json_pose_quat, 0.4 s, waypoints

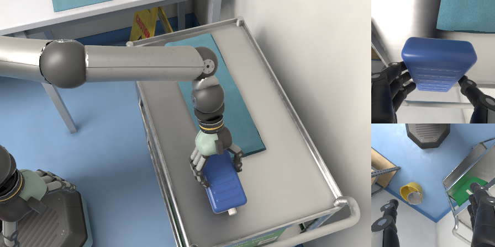R 485 31 1114, 0 0 -100, 0 100 0, 126, tips 0 -75 145, 23 74 147, 0 74 147, -23 74 147. L 743 349 933, 33 -32 -89, 71 70 2, 84, tips 0 55 145, 23 -47 147, 0 -47 147, -23 -39 146. Camera 844 -19 1812, -24 45 -86, 89 46 -1
{"right": {"position": [0.485, 0.031, 1.114], "rotation": [0.001, 0.000, -1.000, 0.001], "gripper": 0.126, "thumb": [0.000, -0.075, 0.145], "index": [0.023, 0.074, 0.147], "middle": [0.000, 0.074, 0.147], "ring": [-0.023, 0.074, 0.147]}, "left": {"position": [0.743, 0.349, 0.933], "rotation": [0.220, 0.378, 0.895, -0.084], "gripper": 0.084, "thumb": [0.000, 0.055, 0.145], "index": [0.023, -0.047, 0.147], "middle": [0.000, -0.047, 0.147], "ring": [-0.023, -0.039, 0.146]}}

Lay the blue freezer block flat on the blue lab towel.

{"right": {"position": [0.484, 0.031, 1.114], "rotation": [0.000, 0.000, -1.000, 0.000]}, "left": {"position": [0.672, 0.485, 0.938], "rotation": [0.224, 0.375, 0.896, -0.081], "gripper": 0.069, "thumb": [0.000, 0.025, 0.142], "index": [0.023, -0.027, 0.145], "middle": [0.000, -0.026, 0.145], "ring": [-0.023, -0.033, 0.146]}}
